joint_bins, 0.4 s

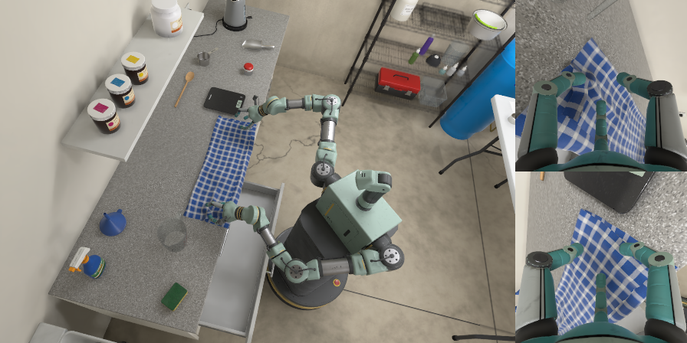R joints 77 138 -92 107 92 -43 -145, 123 -771 978, 47 -48 -74, -50 55 -67, 60, tips 0 -38 146, 33 19 146, -33 19 146. L joints 74 -20 -81 72 47 -62 -114, 512 -380 976, 51 -69 -51, 33 -40 86, 53, tips 0 35 147, 30 -17 147, -30 -17 146. Torso joints 333. Camera 765 154 2348, -34 -38 -86, -84 53 10

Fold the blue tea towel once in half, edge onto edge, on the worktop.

144 138 111 132 147 140 109 109 128 128 128 128 128 128 128 128 128 128 128 128 128 128 128 128 95 128 128 128 128 128 128 128 128 128 128
